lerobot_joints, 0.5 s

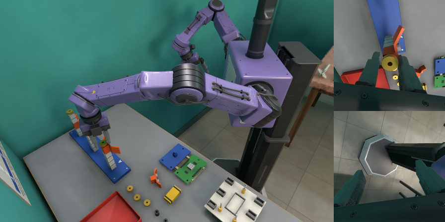R joints 151 59 36 136 -9 -108 10, 255 -222 191, -49 -1 -87, -86 16 48, 94. L joints 126 17 19 58 -1 -87 151, 639 294 188, -1 0 -100, -88 -48 1, 37. Torso joints 712. Base. Camera 305 772 758, 11 -76 -64, -99 -10 -6
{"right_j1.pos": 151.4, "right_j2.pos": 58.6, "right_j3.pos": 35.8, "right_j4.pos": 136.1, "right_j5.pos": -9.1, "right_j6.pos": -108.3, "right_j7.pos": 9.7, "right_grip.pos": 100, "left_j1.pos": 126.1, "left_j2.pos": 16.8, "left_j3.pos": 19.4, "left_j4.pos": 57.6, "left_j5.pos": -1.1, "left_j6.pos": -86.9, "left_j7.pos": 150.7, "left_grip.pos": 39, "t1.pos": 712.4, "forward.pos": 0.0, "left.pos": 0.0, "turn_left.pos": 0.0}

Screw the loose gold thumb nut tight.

{"right_j1.pos": 151.2, "right_j2.pos": 58.4, "right_j3.pos": 35.9, "right_j4.pos": 135.9, "right_j5.pos": -9.0, "right_j6.pos": -108.3, "right_j7.pos": 9.6, "right_grip.pos": 100, "left_j1.pos": 123.6, "left_j2.pos": 22.1, "left_j3.pos": 30.0, "left_j4.pos": 57.9, "left_j5.pos": -11.7, "left_j6.pos": -89.9, "left_j7.pos": 107.0, "left_grip.pos": 0, "t1.pos": 712.3, "forward.pos": 0.1, "left.pos": 0.0, "turn_left.pos": 0.0}
